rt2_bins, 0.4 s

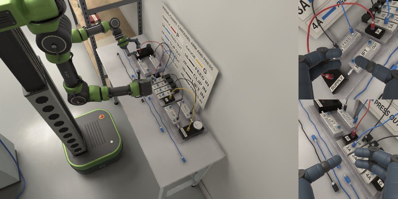R 473 -143 959, 58 55 -60, 80 -51 31, 22, tips 0 -20 130, 12 19 131, -12 19 131. L 532 109 960, 69 -44 -58, -70 -61 -37, 22, tips 0 20 130, 12 -19 130, -12 -19 130. Base. Camera 113 -953 2105, 23 49 -84, 90 -43 0

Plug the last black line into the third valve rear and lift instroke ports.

0 111 113 95 63 153 136 212 128 128 128 128 128 128 128 128 128 92 188 96 188 162 113 211 128 128 128 128 128 128 128 128 128 128 128 128
